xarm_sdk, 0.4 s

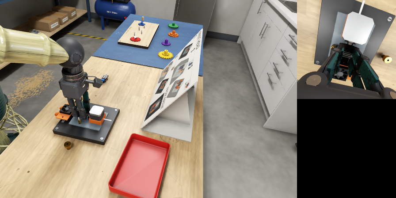R 628 124 58, 1 0 -100, 22 -98 0, 21. Camera 1025 -255 573, -26 71 -65, 91 41 8
arm.set_servo_cartesian([627.8, 123.7, 58.1, -179.9, -0.4, 12.7])
arm.set_gripper_position(158)

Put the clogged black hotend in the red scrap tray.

arm.set_servo_cartesian([628.2, 123.0, 66.1, -180.0, -0.5, 12.6])
arm.set_gripper_position(88)
